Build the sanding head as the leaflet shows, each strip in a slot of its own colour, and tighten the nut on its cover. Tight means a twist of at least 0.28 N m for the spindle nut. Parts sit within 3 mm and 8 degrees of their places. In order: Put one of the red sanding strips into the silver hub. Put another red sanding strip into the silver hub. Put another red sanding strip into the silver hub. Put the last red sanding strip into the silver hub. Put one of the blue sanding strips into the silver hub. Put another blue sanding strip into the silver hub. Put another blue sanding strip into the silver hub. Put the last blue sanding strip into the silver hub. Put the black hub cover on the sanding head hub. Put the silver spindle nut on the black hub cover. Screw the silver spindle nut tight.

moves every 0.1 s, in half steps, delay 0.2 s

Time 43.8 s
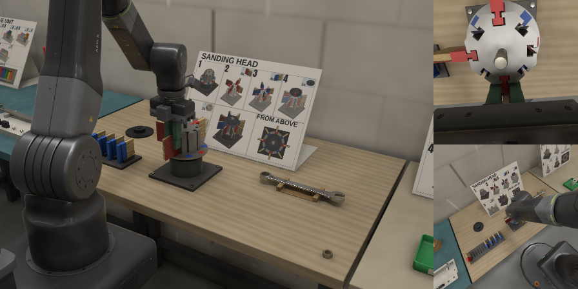C525 R474626514500600500585500447011e443493467

hold
R500500500
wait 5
R500500500500500500515
R500500500500500500512
hold
hold
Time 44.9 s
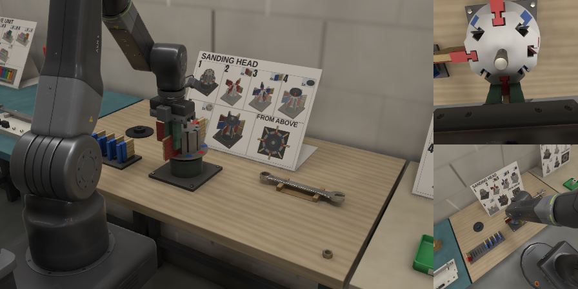C525 R474626515500600500585500447011e444493468

hold
R500498497
hold
hold
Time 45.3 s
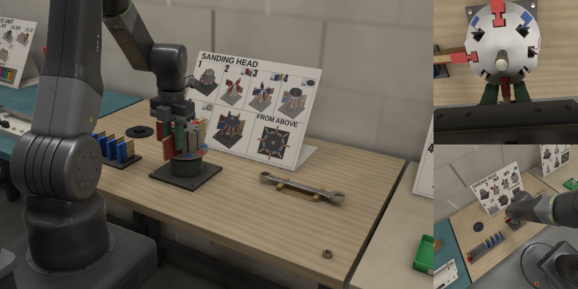C525 R474626515500600500585500447023e444493468

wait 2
R500478497
R500452497
R500426497
R498410499
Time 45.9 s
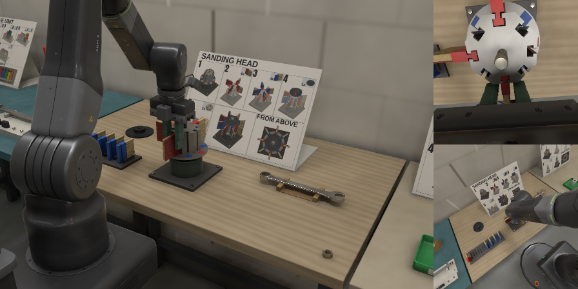C525 R474624515500600500585500447023e443493466

R492408504500508500500
R483420507500516500500
R472454515500526500500
R465488522500534500500
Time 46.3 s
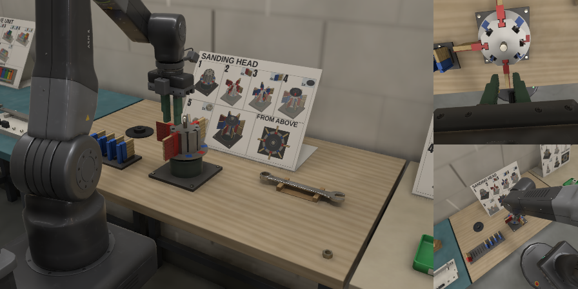C525 R473606515500600500584500445023e439488453

R460504525499536502500
R458504524499536502500
R459502523500536500500
R461502521500536500500
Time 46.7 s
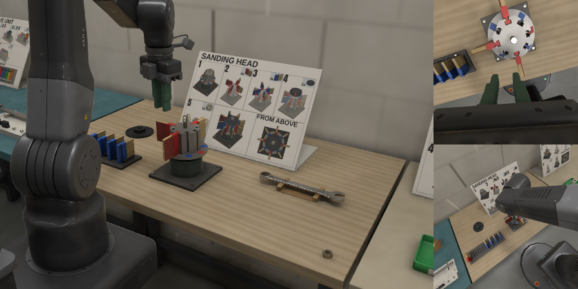C525 R466600520500600500569500427023e436487451

R462502522502538501500
R461504524502538501500
R459504523500536500500
R459504523500536500500
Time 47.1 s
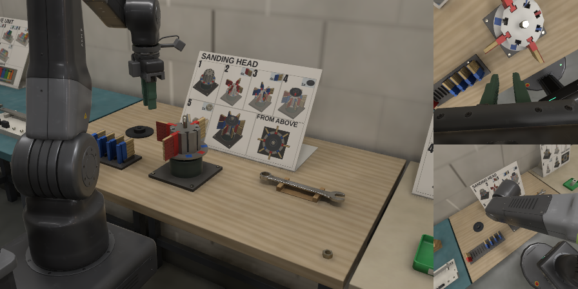C525 R457601525500600500545500411023e434488454

R462502522502536501500
R462502522502536501500
R461502521500536500500
R461502521500538500500
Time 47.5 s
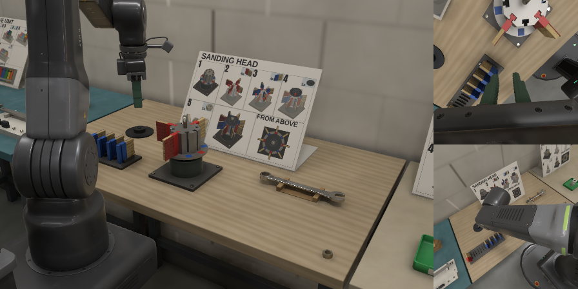C525 R448602531500600500519500402023e432489457

R461500524500538500500
R461502524502536501500
R462502522502536501500
R462502522500536500500
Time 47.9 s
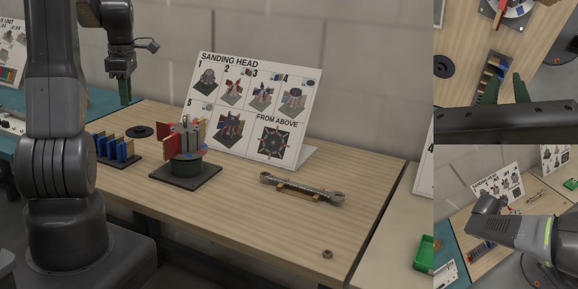C525 R440603536501600500490500401023e429490461

R462502522500536500500
R461502521502536501500
R461504521500536503500
R462508522499536502500
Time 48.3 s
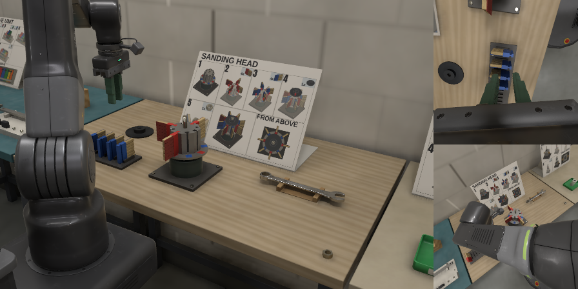C525 R431603542501600500463500407023e425492466

R462510522500536500500
R462512522502538501500
R462512522502538501500
R462514522500536500500
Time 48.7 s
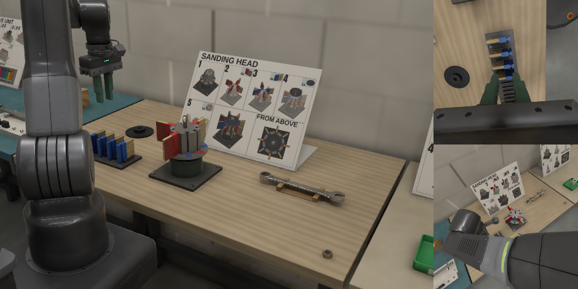C525 R422605547500600500438500421023e422494471

R462514519500536500500
R462514522500536500500
R462514522502536501500
R462514522502536501500
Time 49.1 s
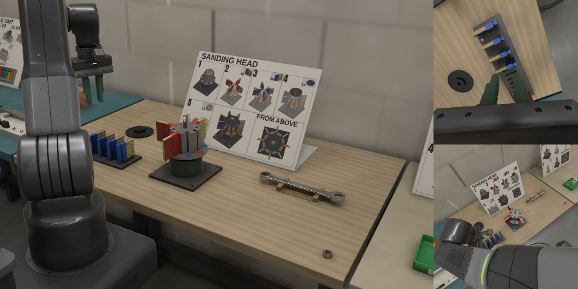C525 R414609553500600500418500442023e417498476

R464512523502536501500
R462514522500536500500
R462514522500536500500
R463514521502536501500
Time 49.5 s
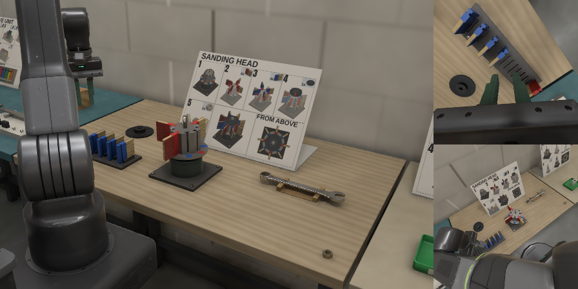C525 R405612558500600500406500467023e413502481

R462514519502536501500
R462512519500538500500
R463512521500538500500
R462512522502536501500
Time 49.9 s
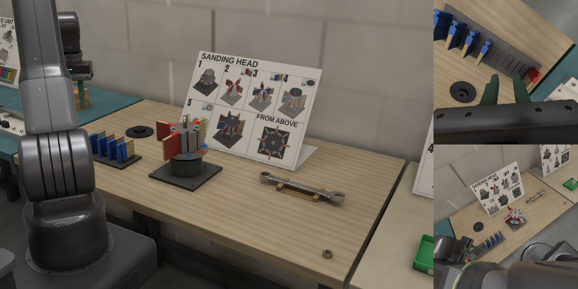C525 R397615564500600500400500495023e408506486

R462514522502536501500
R462514522500536500500
R461514521500536500500
R463518521502536501500
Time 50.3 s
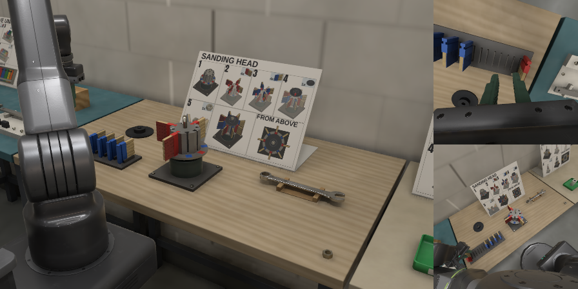C525 R388619569500600500403500524023e403512491

R470540518502530501500
R476566513502522501500
R488578506500512500500
R496576502
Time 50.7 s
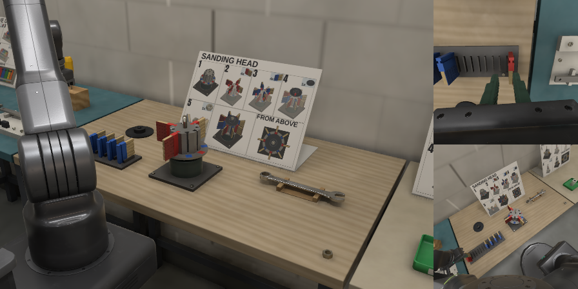C525 R380625574501600500412500548023e398518496

R501560498
R502542497
R502520497
hold
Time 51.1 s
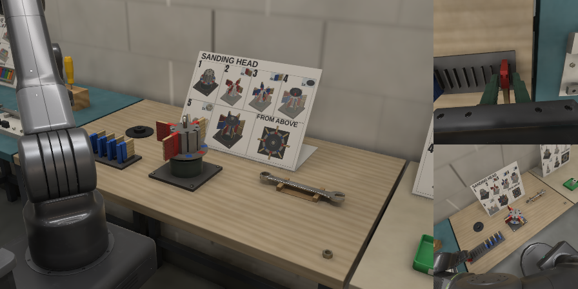C525 R378641575501600500415501553023e394527503

hold
R501498498502500501477
hold
hold
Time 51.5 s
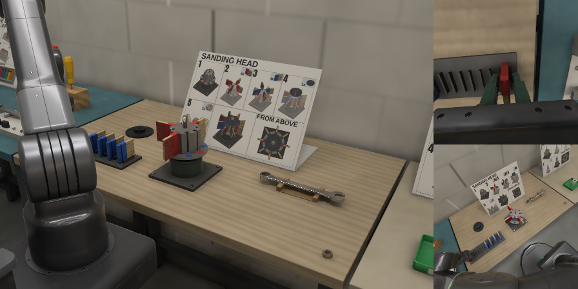C525 R378644575501600500415501553023e394528504

hold
hold
hold
hold
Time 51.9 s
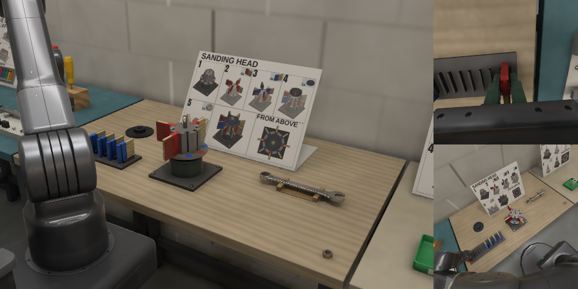C525 R378644575500600500415500553011e394528504

hold
R500476497
R500450497
R501424498
R504408498
R513402492498504499500
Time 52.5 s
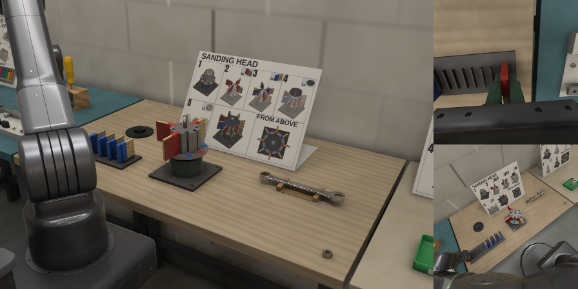C525 R378639575500600501415500553011e395525502

R526408484498510499500
R550430474500520500500
R574452462500528500500
R586464458500532500500
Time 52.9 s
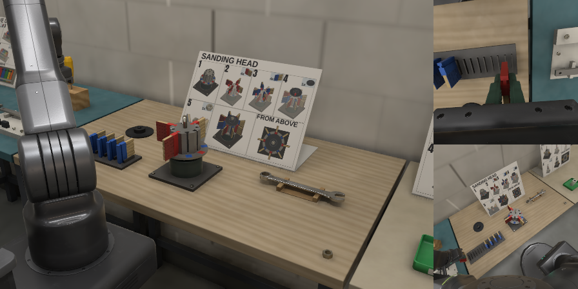C525 R381619574500600500417500556011e399516494

R586468458500534500500
R583470459500534500500
R583470459500534500500
R586468458498534499500
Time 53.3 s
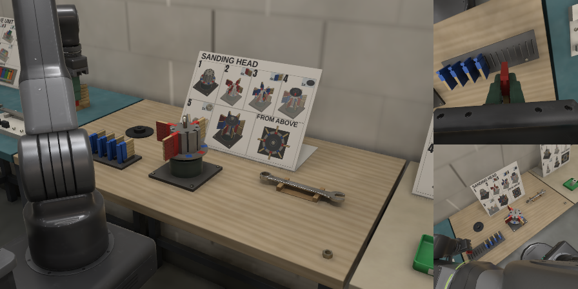C525 R399610566500600500432500574011e410505485

R587468454498534499500
R587468454500534500500
R586468455500534500500
R586472458498534499500
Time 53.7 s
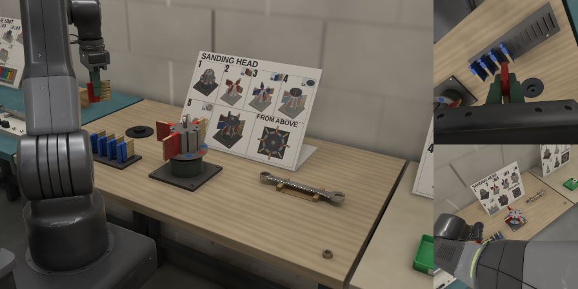C525 R417604556500600500454500589011e419498476

R586480458498534499500
R588490455501534498500
R591496454501534498500
R591500454500536500500
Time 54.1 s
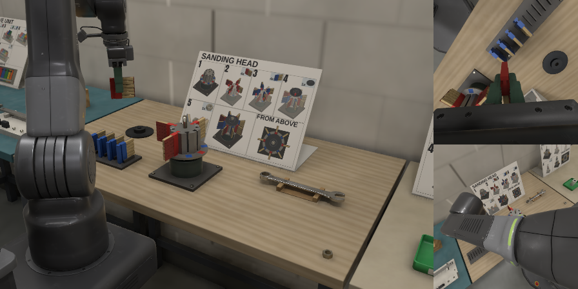C525 R436598547500600500479500598011e427493467

R591502454500536500500
R590500453498534499500
R588500455498534499500
R588502455500536497500
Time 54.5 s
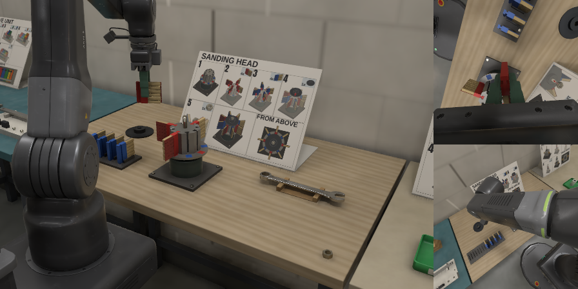C525 R456598537499600501506499600011e434490461

R590500456501536498500
R588500455500536500500
R585504457498534499500
R568522467500526497500
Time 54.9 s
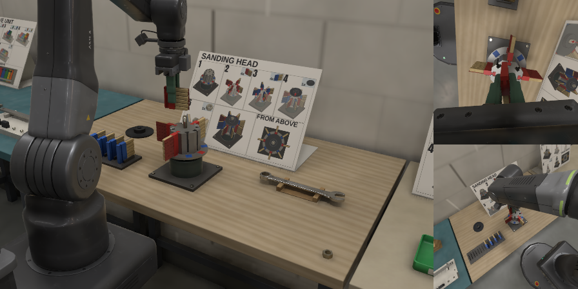C525 R476598527500600501533500594011e440489457

R545542478501518498500
R523546489
R505538496498502499500
R498520499
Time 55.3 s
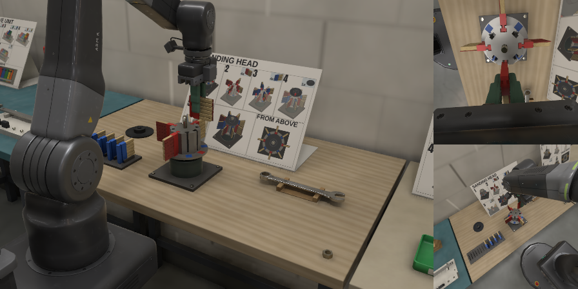C525 R491603519500600501552500586011e446490459

hold
R498498499
hold
hold
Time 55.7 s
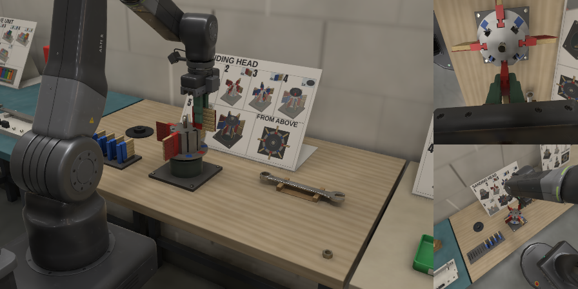C525 R492609519500600500553500585011e448492462

hold
R500500497
R501502496
R502502497
R501504498
R500504497
R500504497
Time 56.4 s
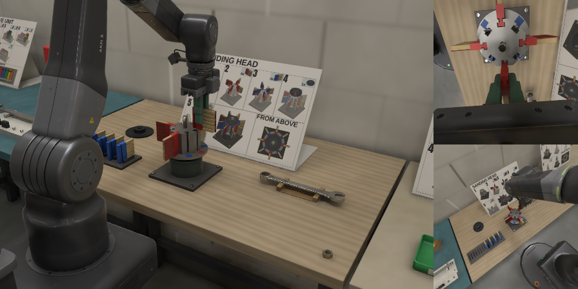C525 R492609519500600500553500585011e448492462

R500506497
R500508497
R498508499
R498510499
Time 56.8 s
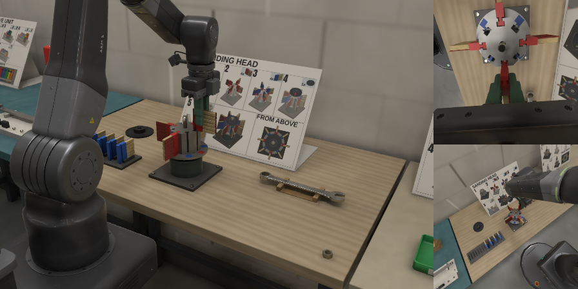C525 R492611519500600500553500585011e449492463

R500510497
R500510497
R500510497
R498510499
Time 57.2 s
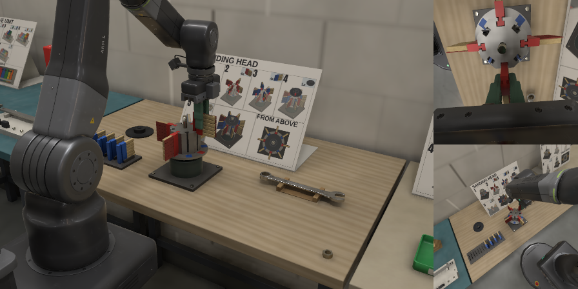C525 R492613518500600500553500585011e449493464

R498508499
R498508499
R500510497
R500510497
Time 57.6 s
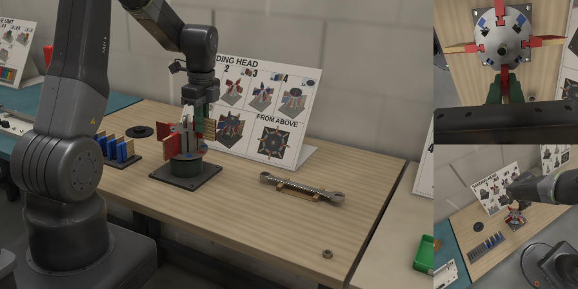C525 R492616518500600500553500585011e450493466

R500510500
R500510500
R498510499
R500510497
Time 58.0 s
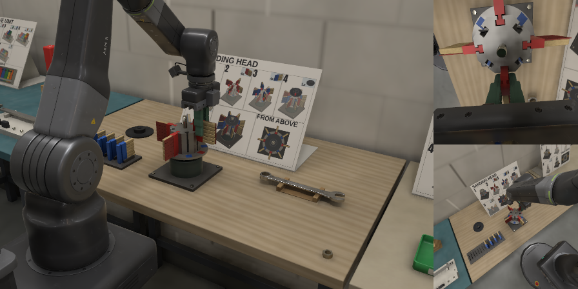C525 R492618518500600500553500585011e451494467

R500510497
R500510497
R498510499
R498510499
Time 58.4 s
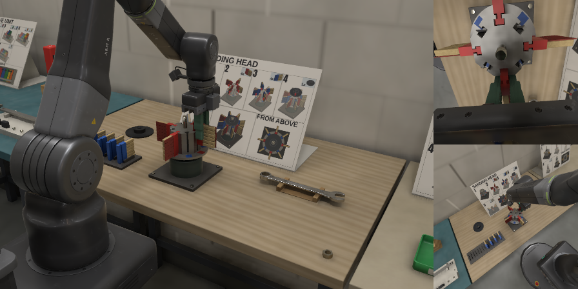C525 R492621518500600500553500585011e451495469

R500508497
R500508497
R498508499
R498508499
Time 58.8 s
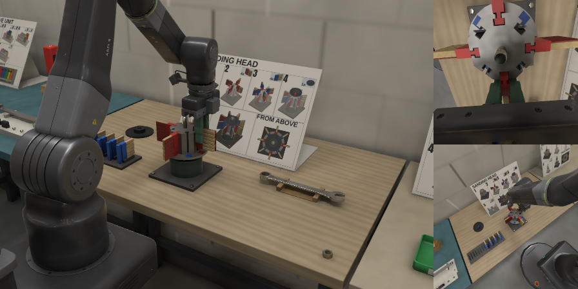C525 R492623518500600500553500585011e452496471

R500506497
R500504497
R500504497
R498504499
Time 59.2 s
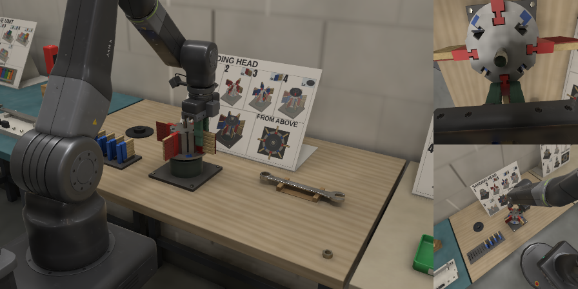C525 R492625518500600500553500585011e453497472

R500504500
hold
R498504499
hold
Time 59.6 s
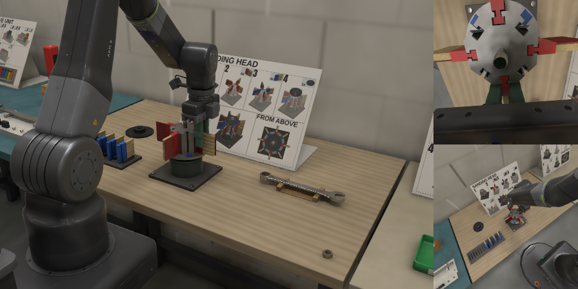C525 R492626518500600500553500585011e453497472

R498498499
hold
hold
hold
hold
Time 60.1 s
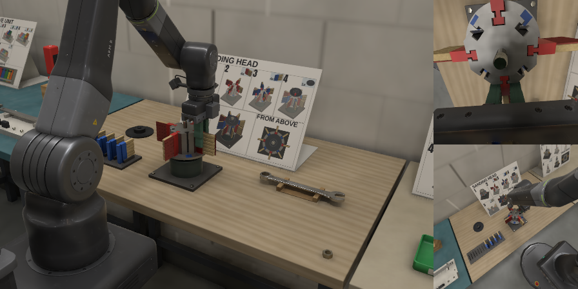C525 R492626518500600500553500585011e453497472

hold
R501500498500500500515
R501500498502500501512
hold
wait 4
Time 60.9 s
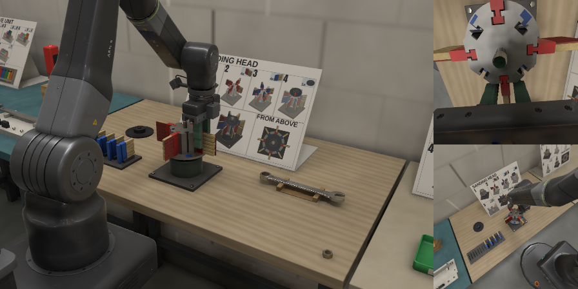C525 R492626518500600500552500585023e453497472

hold
R498476499
R498452499
R497426498
R495408497
R488408499498492499500
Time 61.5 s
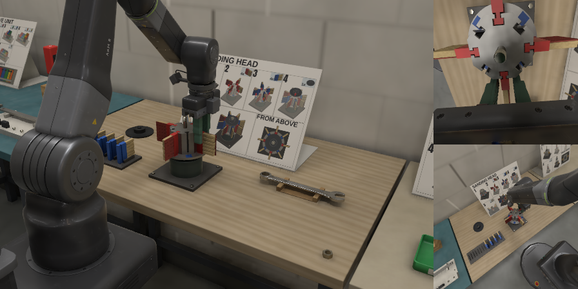C525 R492621519500600500553500585023e452495469

R479422505498484499500
R466456513500474500500
R458490514500466500500
R454506516500464500500
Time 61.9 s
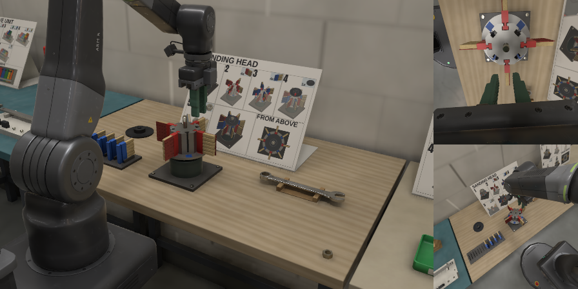C525 R489602519501600500547500588023e445490458

R454506516500464500500
R452506515499462502500
R452506515499462502500
R454504516502464501500
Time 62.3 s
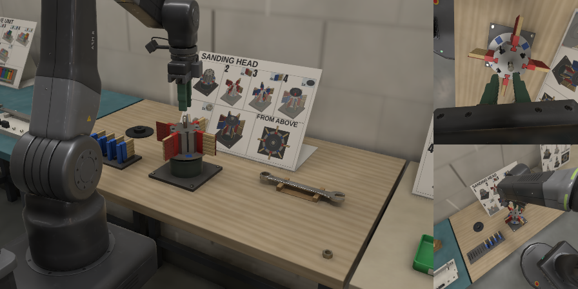C525 R480602523501600500522500597023e442489457

R454504516502464501500
R452506515500464500500
R454510514500464500500
R454516514500464500500
